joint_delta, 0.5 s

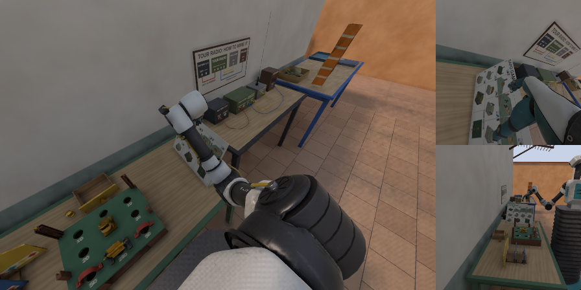R joints 29 16 113 -3 -108 31, 495 -350 344, 4 4 -100, 81 -59 1, 96, tips 15 -11 123, 23 106 124, 6 105 125, -10 40 66, -21 39 60. Torso joints 440. Base. Head -46 46. Camera 48 -62 784, 48 -50 -72, -72 -70 0

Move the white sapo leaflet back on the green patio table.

R538546407525495634456t500525501i500472501m500474500r500500500l501500500 B500500500
